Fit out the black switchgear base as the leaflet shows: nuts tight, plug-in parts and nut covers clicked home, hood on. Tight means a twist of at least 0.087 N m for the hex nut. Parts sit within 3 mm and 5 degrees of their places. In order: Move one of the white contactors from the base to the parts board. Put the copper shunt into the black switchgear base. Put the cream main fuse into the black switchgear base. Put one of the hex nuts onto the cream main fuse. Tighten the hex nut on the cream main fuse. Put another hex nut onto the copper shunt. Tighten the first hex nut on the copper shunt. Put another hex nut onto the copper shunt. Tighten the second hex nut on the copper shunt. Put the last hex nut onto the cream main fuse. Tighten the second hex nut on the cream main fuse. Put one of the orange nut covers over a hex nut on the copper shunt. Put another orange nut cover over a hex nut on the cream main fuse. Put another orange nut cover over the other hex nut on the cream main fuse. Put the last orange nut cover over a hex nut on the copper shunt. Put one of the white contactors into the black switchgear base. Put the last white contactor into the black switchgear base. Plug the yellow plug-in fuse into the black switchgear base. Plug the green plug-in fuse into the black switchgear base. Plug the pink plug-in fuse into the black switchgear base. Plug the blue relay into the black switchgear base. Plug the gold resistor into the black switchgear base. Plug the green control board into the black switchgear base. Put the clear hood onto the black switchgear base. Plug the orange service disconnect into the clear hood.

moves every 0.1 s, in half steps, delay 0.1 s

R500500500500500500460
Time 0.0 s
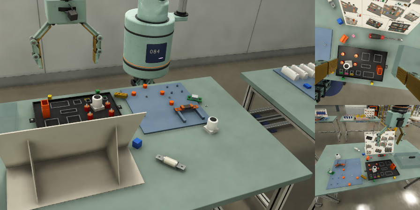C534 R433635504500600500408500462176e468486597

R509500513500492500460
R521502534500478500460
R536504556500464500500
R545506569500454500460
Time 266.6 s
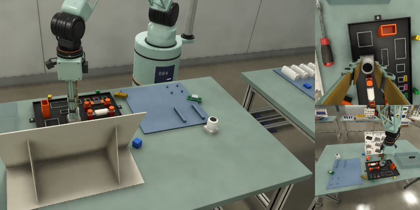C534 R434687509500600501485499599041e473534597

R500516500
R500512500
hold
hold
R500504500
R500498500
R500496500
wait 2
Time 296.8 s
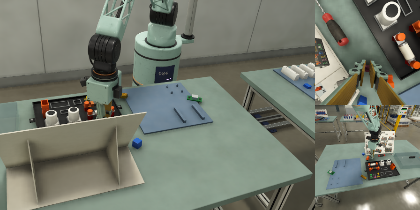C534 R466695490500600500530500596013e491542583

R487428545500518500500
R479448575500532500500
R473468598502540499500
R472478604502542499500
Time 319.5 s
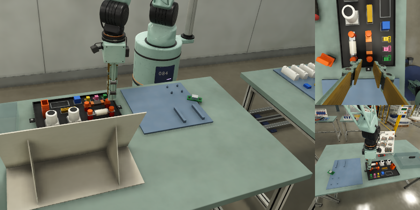C534 R470681539499600499480501598038e495511617

R611506535502514496500
R611506535502514496500
R611506535502512496500
R611506535502512496500
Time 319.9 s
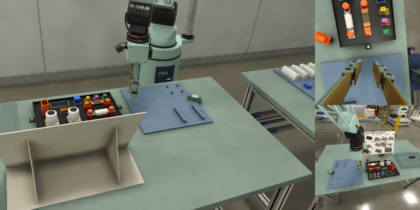C534 R493683546498600499490501599038e508507620

R612506537501512494500
R612506537501514494500
R611506535501514494500
R611508535502512496500
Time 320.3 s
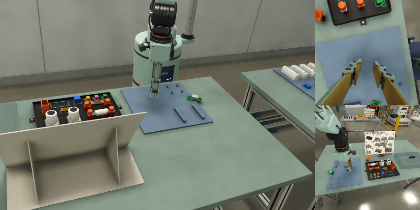C534 R516684553498600499499501600038e520504624

R611506535502512496500
R611506535501512494500
R611506535501512494500
R610506537501512494500
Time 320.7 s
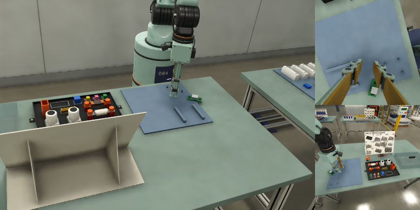C534 R539685560498600499508501600038e532502627

R605506533502512496500
R581506527502510496500
R556504518503506493500
R527502508
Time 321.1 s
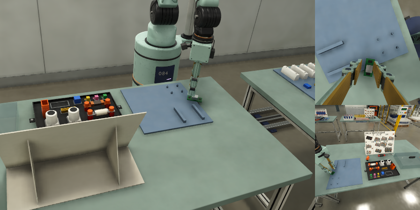C534 R559686567497600499516502599038e544502630

hold
R500502500
hold
hold
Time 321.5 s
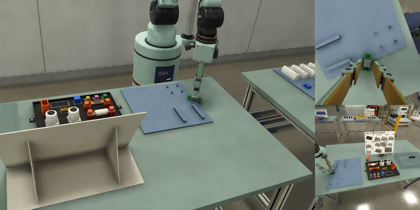C534 R562686568500600500517500599038e545502630

R500500500500500500500
R500508500
R500524500
R499536498
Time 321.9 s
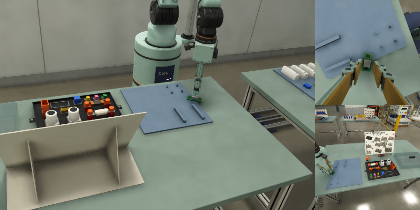C534 R562687568500600500517500598038e544502629

R501536497
R500524500
hold
R500500500
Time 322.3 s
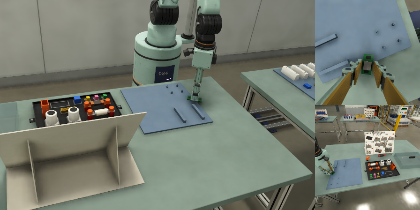C534 R562694568500600500517500598038e546506624

hold
R500500500500500500462
R500500500
hold
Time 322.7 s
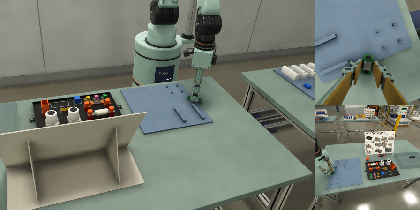C534 R562694568500600500517500598038e546506624

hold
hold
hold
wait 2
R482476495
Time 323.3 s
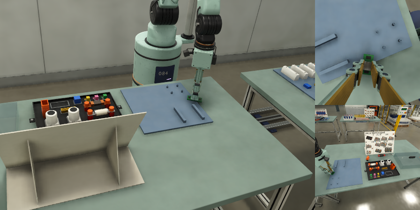C534 R562694568500600500517500598023e546506623

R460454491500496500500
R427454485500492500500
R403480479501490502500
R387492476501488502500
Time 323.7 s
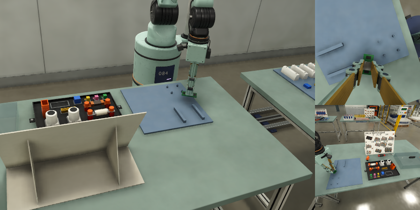C534 R552686566501600499513501599024e540502628

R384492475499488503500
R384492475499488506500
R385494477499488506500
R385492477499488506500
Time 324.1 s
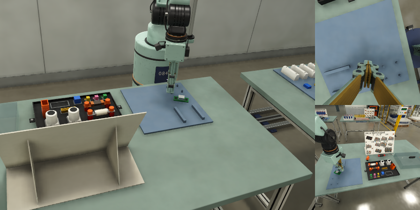C534 R529685560502600500505500600000e526502627

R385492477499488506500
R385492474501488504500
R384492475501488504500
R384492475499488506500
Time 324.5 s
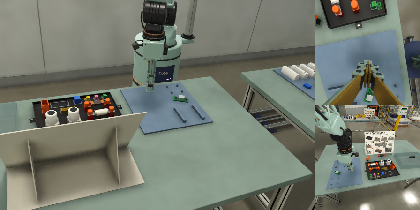C534 R505683556503600500496500600000e514503625

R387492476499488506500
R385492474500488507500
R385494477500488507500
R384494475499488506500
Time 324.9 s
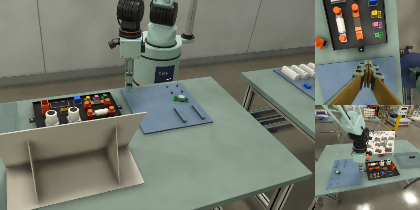C534 R482681550502600500487500599000e502505624

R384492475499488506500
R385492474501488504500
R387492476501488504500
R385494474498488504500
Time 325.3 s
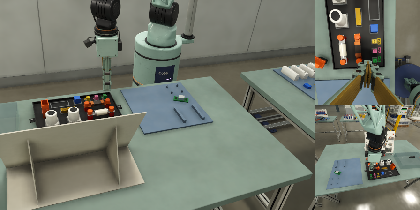C534 R461679546502600500480500598000e490509622

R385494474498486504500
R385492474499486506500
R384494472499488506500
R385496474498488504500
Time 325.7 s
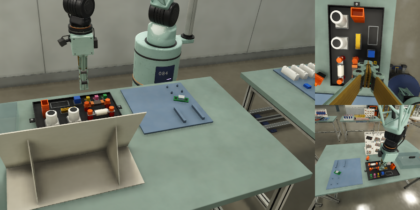C534 R435677540502600500469500595000e478514619

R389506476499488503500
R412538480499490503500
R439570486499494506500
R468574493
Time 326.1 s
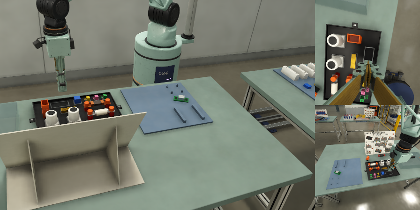C534 R415681536503600501462500593000e465522615

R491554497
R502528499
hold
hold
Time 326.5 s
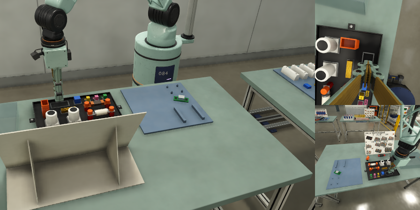C534 R413690535501600500462500592000e461528610

hold
R511472502500500500538
R526444506500502500500
R561444514500506500500
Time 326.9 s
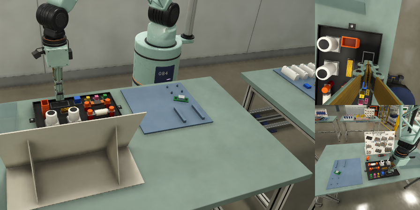C534 R414687536500600500462500592000e462527611

R591472520500510500500
R611494524502512499500
R613496524502512499500
R613500524501512497500
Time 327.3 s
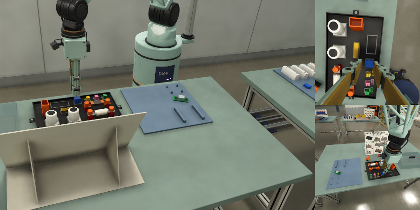C534 R432681540499600499469501595038e473518616

R615500526502512496500
R613498527502512496500
R613500524502512496500
R612500525502512496500
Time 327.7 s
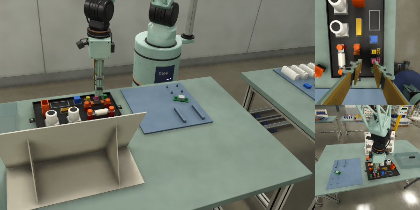C534 R456681545499600499477501597038e486511620

R612500525502512496500
R612500525502512496500
R615498526501512494500
R613500524501510494500
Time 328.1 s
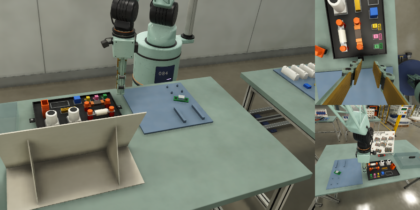C534 R479681550498600499486501599038e499506623

R613500524502510496500
R613500524502512496500
R613500524501512494500
R613498524501512494500
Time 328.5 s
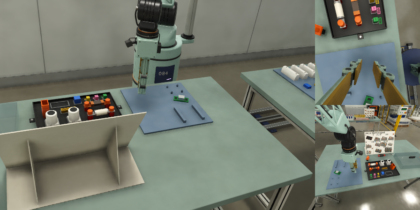C534 R502681555498600499494501600038e511503627

R613500524501512494500
R613502524502512496500
R612500525501512494500
R611498524501512494500
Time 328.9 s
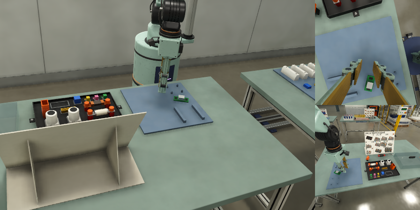C534 R525680560498600499503501600038e523501630

R603498524501510494500
R585500517501508494500
R556502510
R528502505501502494500
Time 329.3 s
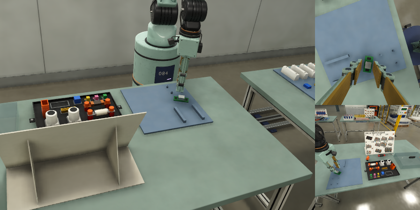C534 R544680564498600499510502600038e534499633

hold
hold
R499500498
R499500498502500499500
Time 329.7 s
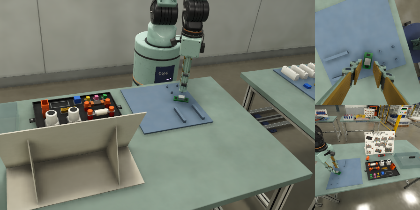C534 R546680565500600499510501599038e535499633

R500500500
R500510500
R500528500
R500546500
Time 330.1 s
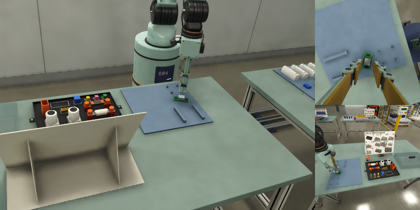C534 R546681565500600500510500599038e535500632

R500552500
R500546500
R500536500
R501524502
